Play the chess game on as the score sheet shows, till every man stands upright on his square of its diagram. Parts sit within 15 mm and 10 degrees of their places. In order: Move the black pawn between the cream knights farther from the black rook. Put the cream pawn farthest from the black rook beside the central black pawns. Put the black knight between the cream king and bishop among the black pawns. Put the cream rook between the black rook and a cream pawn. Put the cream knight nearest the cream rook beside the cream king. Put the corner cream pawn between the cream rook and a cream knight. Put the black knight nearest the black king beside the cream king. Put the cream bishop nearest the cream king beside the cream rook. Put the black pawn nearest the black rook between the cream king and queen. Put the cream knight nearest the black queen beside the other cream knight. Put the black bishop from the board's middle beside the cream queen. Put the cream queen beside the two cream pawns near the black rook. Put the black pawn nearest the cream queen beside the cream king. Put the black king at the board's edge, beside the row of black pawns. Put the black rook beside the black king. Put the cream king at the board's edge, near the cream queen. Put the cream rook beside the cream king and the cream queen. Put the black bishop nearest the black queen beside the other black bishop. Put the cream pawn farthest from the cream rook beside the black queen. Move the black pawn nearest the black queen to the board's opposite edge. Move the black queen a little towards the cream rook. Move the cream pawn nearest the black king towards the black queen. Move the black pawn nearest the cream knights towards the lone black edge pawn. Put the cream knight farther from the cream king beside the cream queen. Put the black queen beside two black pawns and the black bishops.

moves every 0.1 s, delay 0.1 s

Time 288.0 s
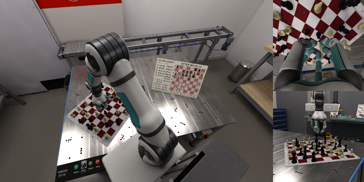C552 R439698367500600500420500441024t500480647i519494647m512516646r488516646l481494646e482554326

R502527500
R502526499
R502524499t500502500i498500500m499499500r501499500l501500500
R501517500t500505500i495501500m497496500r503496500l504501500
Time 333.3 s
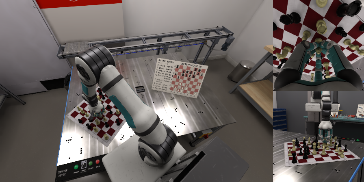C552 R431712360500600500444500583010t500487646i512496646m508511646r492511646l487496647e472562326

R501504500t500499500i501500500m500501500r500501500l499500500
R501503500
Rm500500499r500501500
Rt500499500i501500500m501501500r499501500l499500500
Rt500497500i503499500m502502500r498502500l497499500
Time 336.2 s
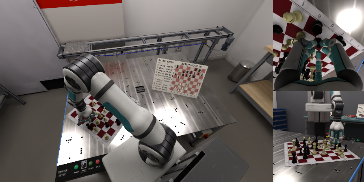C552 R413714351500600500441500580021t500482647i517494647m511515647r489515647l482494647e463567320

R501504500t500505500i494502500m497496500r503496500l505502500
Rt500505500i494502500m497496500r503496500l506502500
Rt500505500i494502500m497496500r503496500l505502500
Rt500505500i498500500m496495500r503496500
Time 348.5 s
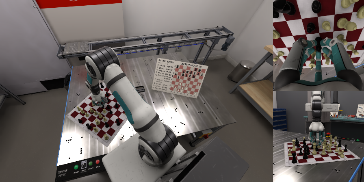C552 R430712384500600500400500504021t500482647i519494646m511515647r489515647l482495647e474570337

Rt500506500i495501500m496495500r503496500l505501500
R501499500t500506500i496501500m496495500r503496500l505501500
Rt500506499i495502500m496495499r503496499l506501499
R501498500t500500499i495502500m499499499r504495500l501500500
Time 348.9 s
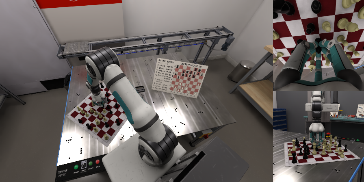C552 R430713384500600500400500504013t500486648i515495647m509512648r491512647l486495648e474570337

R503489501i495502500r501499499l501500499
R506478502500502500500t500507497i495502497m494492495r504494496l507502496
R514468508500506500500t500512495i490503493m491487492r507490492l513505493
R524465513500511500500t500515493i486505490m489484489r510486490l518506490
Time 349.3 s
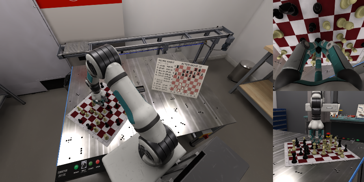C552 R433704385500600500400500509011t500487647i513496647m508511647r492511647l487496647e478565335

R532473518500515500500t500513493
R535484521500517500500l516505490
R536495522500517500500i486504491r509486490
R536504521500517500500
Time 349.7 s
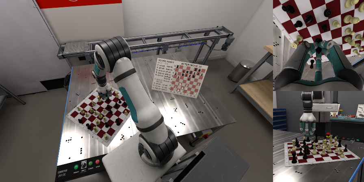C552 R447697394500600501405499532010t500488647i512496646m508511647r492511647l488496647e487559337

R532518518500515500500
R525530514500512500500
R514531508500507499500
R506525503
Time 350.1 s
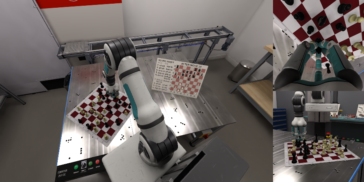C552 R457708400500600500413500549010t500488647i512496646m508511647r492511647l488496647e489566344

R502513499
R501503499
hold
hold
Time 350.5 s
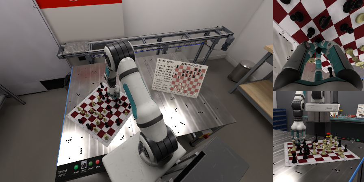C552 R458711400500600500413500549010t500488647i512496646m508511647r492511647l488496647e489568346

R501502500t500506497i493502496m494492496r505493496l508502496
R500505500t500499500i499500500m500499500r500499500l501500500
Ri501500500m500501500r500501500l499500500
R501500499r500501500
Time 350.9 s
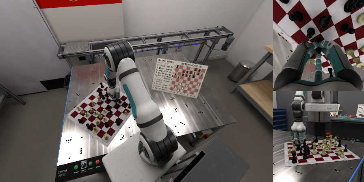C552 R457713401500600500413500549012t500486648i514495647m508512648r492512647l487496648e488569346

Rt500500499i501500499m501501499r499501499l499500499
Rt500499499
Rt500495499i505498499m503504499r497504499l496498499
Rt500490499i508497500m505507499r494507499l492497499
Rt500491500m506507500r495507500l491497500
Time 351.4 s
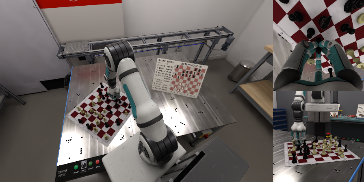C552 R457713400500600500413500549018t500484646i516495646m510514647r490514646l484495646e488569346

Rt500495500i504499501m503504500r497503500l495498500
R501497500
R501488500t500501500m499499500
R501476500500501501500t500498500i502499500m501501500r499501500l498499500
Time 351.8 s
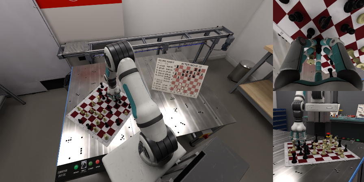C552 R458712400500600500413500549031t500477646i521493647m514519647r486519646l478493646e489568345

R502464503500504501500
R503459507500509500500t500498500
R503470511500513500500i501500500
R503485513500516500500
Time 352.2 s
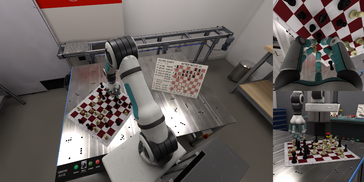C552 R458697403500600501418499557033t500475646i523492647m515520647r485520646l476492646e492560341

R503495514499518500500
R503499514500517500500
R504501512500514500500
R503501508500510500500
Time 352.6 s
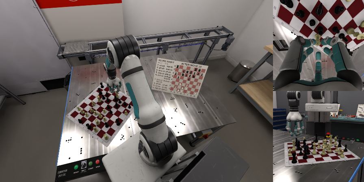C552 R459695409500600500435500576033t500475646i523492647m515520647r485520646l476492646e493563343

R502500504500505500500
hold
hold
hold
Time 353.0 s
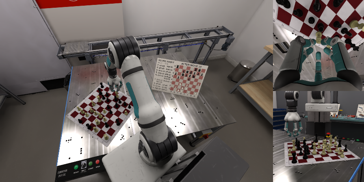C552 R459696411500600500440500580033t500475646i523492647m515520647r485520646l476492646e493563344

hold
hold
R500499499
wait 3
R501511499500503500500
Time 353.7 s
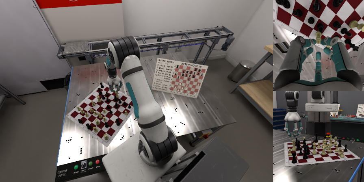C552 R459696410500600500440500580033t500475646i523492647m515520647r485520646l476492646e493563344

R501523499500505500500
R500527499500504500500
R500523500t500501500i498501500m499499500r501500500l501501500
R501517499t500505500i495502500m497496500r502497500l504502500
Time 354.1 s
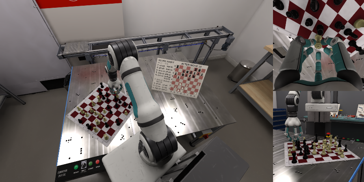C552 R459706410500600500444500583033t500475646i523492647m515520647r485520646l476492646e491569348

R502510499
R501504499t500505500i495502500m497496500r502497500l504501500
Rt500505500i495502500m497496500r503497500l504501500
Rt500505500i495501500m497496500r503497500l504501500
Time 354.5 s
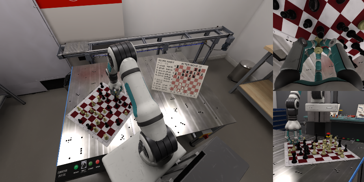C552 R459709410500600500444500583023t500481646i518495647m511516647r488517646l480494646e490571349

R501499500t500505500i494501500m497496500r503497500l504501500
Rt500505500i494501500m497495500r502496500l505501500
Rt500505500i494502499m497495499r502496500l505501500
R501497499t500505500i494502499m496495499r502496500l505502500
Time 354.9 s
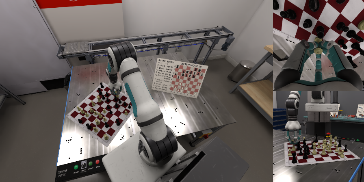C552 R459709410500600500444500583014t500486647i512496648m509512647r490514647l485495647e490571349

R501488499t500502499i496501498m498497498r502498499l503501499
R501476499t500506496i491503495m494492495r505493495l508503495
R499463497t500510493i485505490m491487490r509488491l514504491
R497454495t500511493i484505489m490486490r509487490l515505490
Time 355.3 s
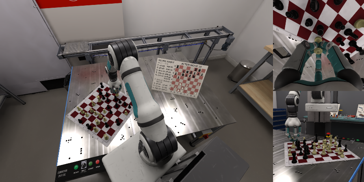C552 R459700410500600500444500583011t500487647i511496647m508511647r491513646l486495647e492565345

R492451489r509488491
R487454483i485505490
R480461475m491487491
R474470469r508488492
